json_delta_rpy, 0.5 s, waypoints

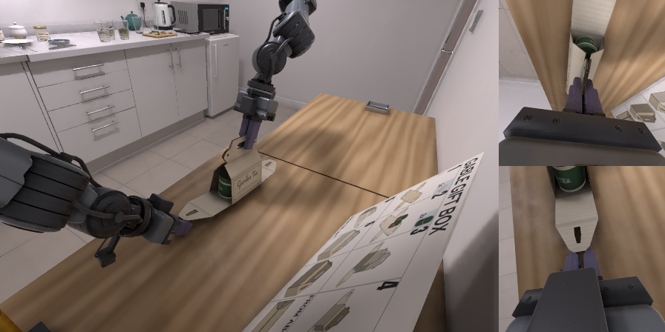R 253 -185 23, 8 68 -73, 99 -12 0, 12. L 280 40 135, -4 -36 -93, 99 -12 0, 8. Base. Camera 552 -460 451, -38 74 -56, 87 49 6

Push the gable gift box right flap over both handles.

{"right": {"position": {"x": 0.0, "y": -0.3, "z": 0.0}}, "left": {"position": {"x": -1.2, "y": -10.1, "z": -4.0}, "rotation": {"roll": 4.5, "pitch": -0.7, "yaw": 0.0}, "grip": 0.06}, "base": {"forward": 0.0, "left": -0.1, "turn_left": 0.0}}
